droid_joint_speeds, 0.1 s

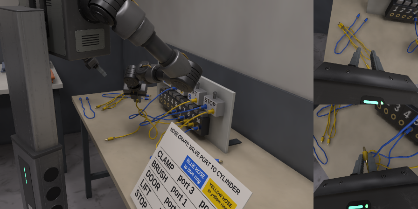R joints 45 24 -95 112 -21 -63 87, 416 -7 145, 48 38 -79, 61 -79 0, 14. L joints -1 47 -5 114 -57 -32 62, 468 347 196, 56 -32 -77, -50 -87 0, 30. Torso joints 943. Base. Camera -530 -1060 687, 67 65 -37, 70 -71 3

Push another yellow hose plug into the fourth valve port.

[-0.29, -0.43, 0.57, -0.69, 0.02, -0.56, 0.43, 1.00, 0.00, 0.00, 0.00, 0.00, 0.00, 0.00, 0.00, 0.73, 0.000, 0.000, 0.000, 0.00]
